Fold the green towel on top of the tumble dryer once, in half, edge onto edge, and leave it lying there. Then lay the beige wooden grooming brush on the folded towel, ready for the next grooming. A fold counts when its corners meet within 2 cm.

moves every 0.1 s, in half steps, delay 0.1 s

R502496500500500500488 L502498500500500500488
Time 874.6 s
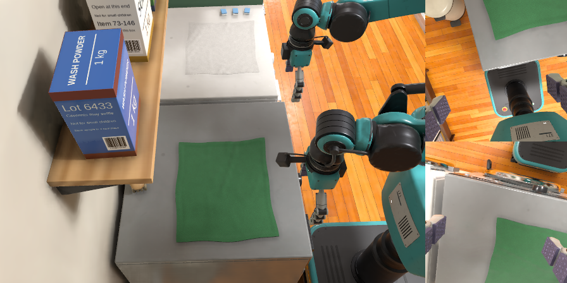C554 R555701447500600500501500400116e651606417 L551696351500600500499500600116e652606327

R497506495500490500500 L498508502500508500500
R489518488500476500476 L493522508500522500476
R479536480500456500500 L486542511500542500500
R472552473500438500476 L481560516500560500478
R467562472500426500500 L478572519500572500500
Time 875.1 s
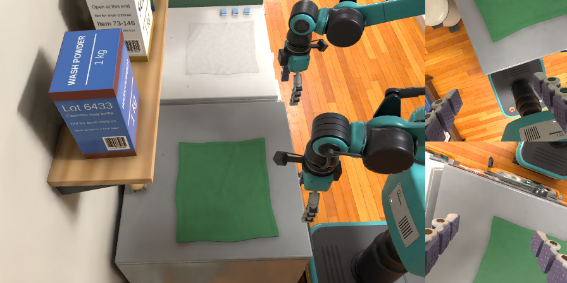C554 R552705445500600500518500402089e649606417 L549701352500600500514500599089e649606328

R467568470500420500487 L478578521500578500487
R467568470500418500500 L480578519500578500500
R469570470500418500486 L480578519500578500486
R469570472498418502500 L481580516500578502500
R472572475498418502492 L481580516500580502492
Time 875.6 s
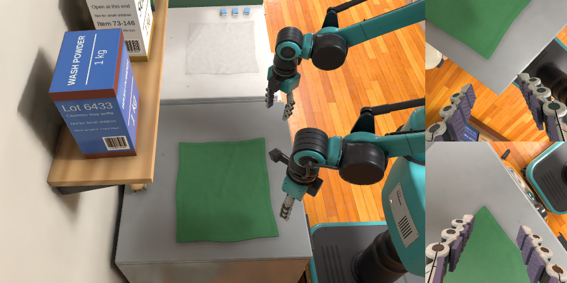C554 R545720439501600500569500428057e636608420 L544718356500600499565500576057e636609332

R475574477498418500500 L483580516500580500500
R477574478500418500500 L485582516500580500500
R480574482500424500500 L488580511500574500500
R484570485500432500500 L491574508500566500500
R492560490500444500500 L495562505500554500500
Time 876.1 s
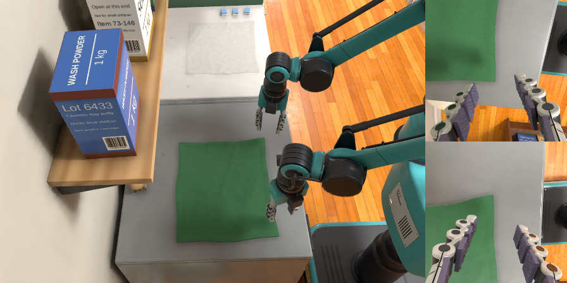C554 R539737435500600500598500478050e622613421 L541736360500600500596500529051e623614336

R496548493500456500500 L497550503500542500500
R499530496500470502500 L500534502502528500500
L502516500
R502502498
hold
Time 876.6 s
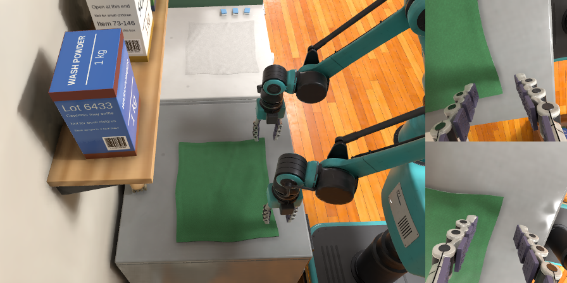C554 R538745434500600500600500504050e615617422 L540745360500600500600500504051e615618338

hold
R502498500
hold
hold
L503494497
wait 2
L502496500
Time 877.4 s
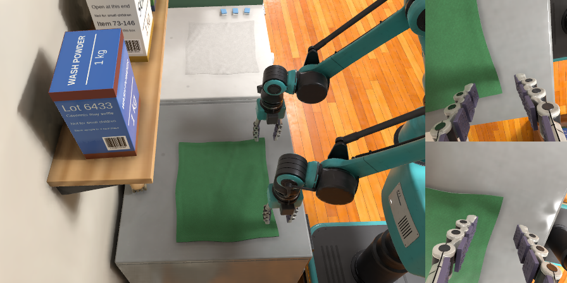C554 R538745434500600500600500504050e614617422 L540745360500600500600500504051e615618338

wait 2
R502500498 L502500500
R500518500 L502520500
R500538500 L500542500
R500550500 L500552500
R500548500 L500550500
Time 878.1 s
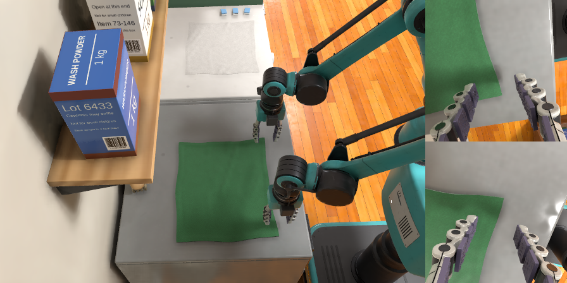C554 R538748434500600500600500504050e612619422 L540748360500600500600500504051e613620339

R502536500 L502538500
R502524500500500500487 L502526500500500500487
R498512498 L496514499
R489504498500500500474 L489504498500500500474
R485504497 L485504497
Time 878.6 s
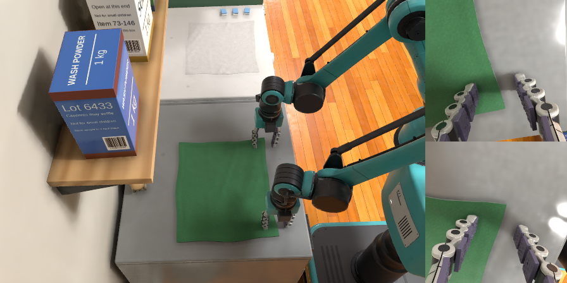C554 R538756434499600500600501504050e606622423 L539756361500600500600500504043e608623341

R481504498500500498464 L481504498500500500490
R479506498 L479506496500500500490
R477506499 L479506496500500500492
L483506498500500498493
R489506498
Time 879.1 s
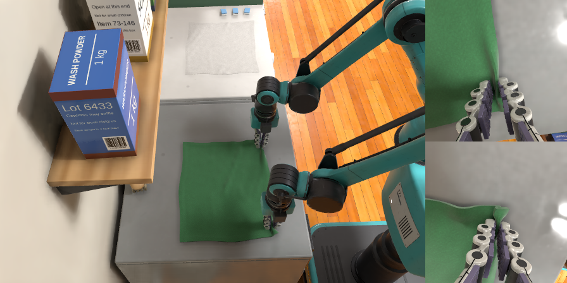C554 R534756434500600500600500504004e604624423 L536756360499600500600501504007e606625341

hold
hold
hold
R496502499 L498502498
R494484499 L494486499500500502500
R489464498 L489464498
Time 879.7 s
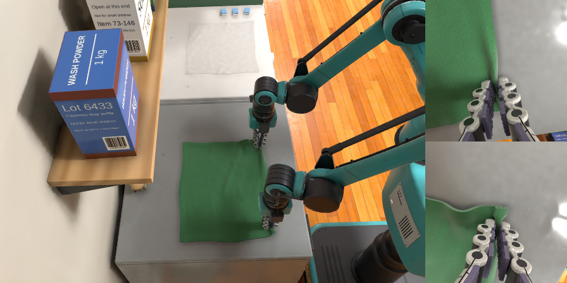C554 R533756434500600500600500504004e604625423 L535756360500600500600500504007e605626341

R479436498500500502500 L479436498499500504500
R467414497501500504500 L467414497499500506500
R442406496 L444406496499500506500
R417410493501500506500 L417408493499500506500
R394422494 L394422494499500506500
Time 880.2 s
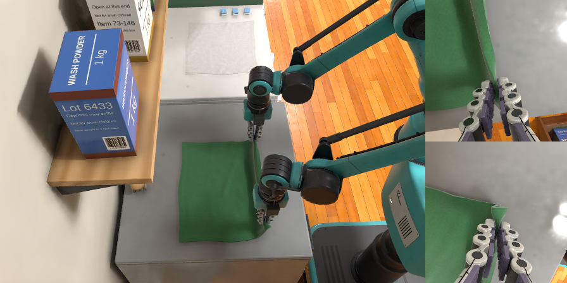C554 R527744434499600500600501504004e609621422 L529744360498600500600502504007e610621339

R384438492499500506500 L382438493499500506500
R388456494 L386456492499500506500
R400472493499500506500 L400472493501500506500
R434484496 L434484496
R467490497 L467492497501500504500
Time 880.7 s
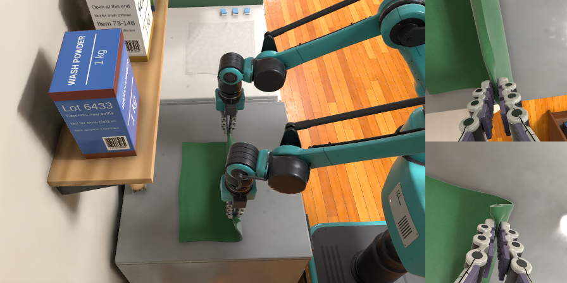C554 R504732433497600500600503504004e602626422 L506732359495600499600505504007e603626338

hold
hold
hold
hold
hold
